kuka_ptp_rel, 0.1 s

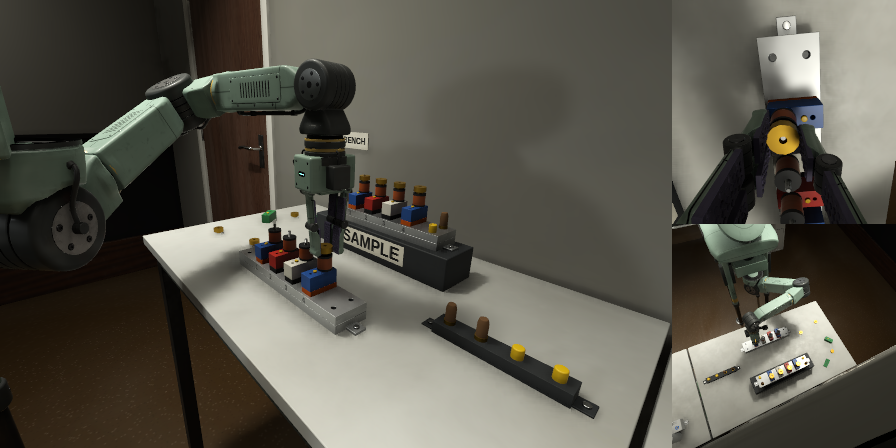R joints -44 114 74 120 61 91 -163, 582 -144 967, 0 0 -100, -100 10 0, 24. Torso joints 616. Base. Camera 249 -551 1175, 63 71 -32, 75 -66 1

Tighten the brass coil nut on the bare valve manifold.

PTP_REL {A1 0.70, A2 -2.22, A3 -1.06, A4 -0.02, A5 1.27, A6 2.05, A7 11.20}
GRIP(12.9)
